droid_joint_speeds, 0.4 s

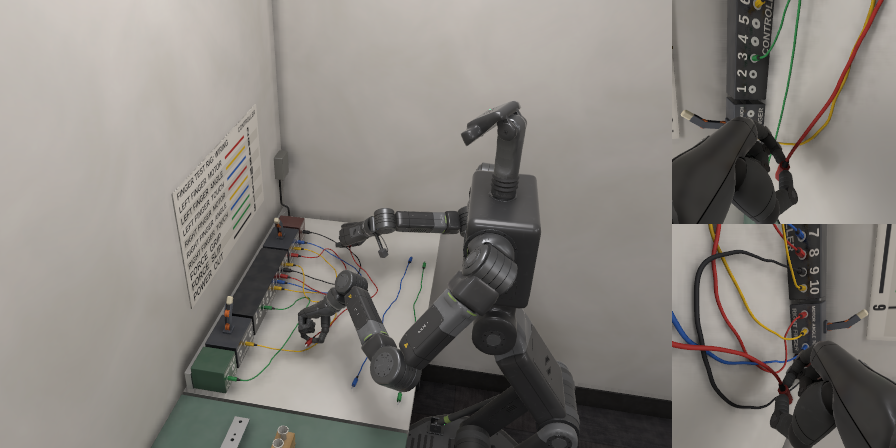R joints 5 38 -15 108 1 -62 -7, 469 -388 56, 22 -62 -75, 93 38 -3, 3, tips 18 34 106, 18 59 108, 6 45 62, -10 43 55, -22 41 51. L joints 36 21 -59 100 0 -90 18, 474 130 54, 11 57 -81, -90 40 16, 3, tips 18 -34 106, 18 -59 108, 6 -46 62, -10 -43 55, -22 -42 50. Torso joints 364. Base. Camera 80 1436 1296, 20 -83 -53, -97 -22 -1

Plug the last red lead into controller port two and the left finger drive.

[0.32, -0.15, -0.39, -0.08, 0.16, 0.04, -0.36, 1.00, 0.000, 0.000, 0.000, 0.000, 0.000, 0.000, 0.000, 0.000, 0.000, 0.000, 0.000, 0.000, 0.000, 0.000, 0.000, 0.17, 0.17, 0.17, -0.22, 0.78, 0.43, -0.66, 1.00, 0.003, -0.022, -0.015, 0.004, 0.020, -0.016, 0.000, 0.000, 0.000, 0.000, 0.000, 0.000, 0.000, 0.000, 0.000, 0.000, 0.000, 0.000, 0.000]
